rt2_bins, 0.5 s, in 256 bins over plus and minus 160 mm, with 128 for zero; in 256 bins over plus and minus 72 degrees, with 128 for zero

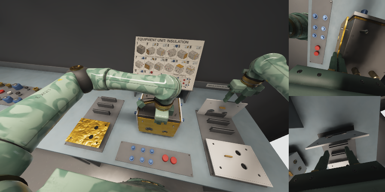R 557 -392 183, 0 -1 -100, 0 -100 1, 50. L 370 -13 167, -1 0 -100, 100 0 -1, 3. Base. Camera 128 14 575, 69 12 -71, 18 -98 0

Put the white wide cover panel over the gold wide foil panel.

0 130 127 87 129 127 128 140 128 128 135 128 128 128 214 128 128 128
